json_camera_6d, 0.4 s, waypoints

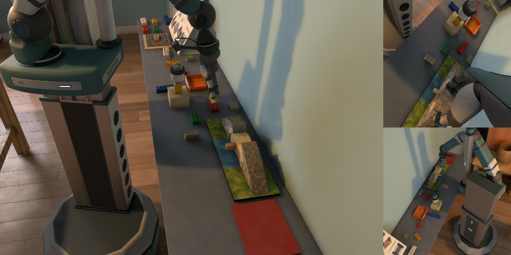R 65 -97 961, 18 98 -1, 13 -2 99, 44, tips 14 16 125, 21 75 126, 4 75 125. Base. Camera 1565, 1 -78 -62
{"arm": {"position": [0.065, -0.097, 0.961], "rotation": [-0.975, 0.184, 0.127, 0.126, -0.017, 0.992], "gripper": 0.044, "thumb": [0.014, 0.016, 0.125], "index": [0.021, 0.075, 0.126], "middle": [0.004, 0.075, 0.125]}, "base": [0.000, 0.000, 0.000]}

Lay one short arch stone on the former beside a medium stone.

{"arm": {"position": [0.080, -0.088, 0.968], "rotation": [-0.929, 0.090, 0.360, 0.357, -0.049, 0.933], "gripper": 0.030, "thumb": [0.016, 0.037, 0.121], "index": [0.020, 0.061, 0.123], "middle": [0.004, 0.067, 0.123]}, "base": [0.000, 0.000, 0.000]}
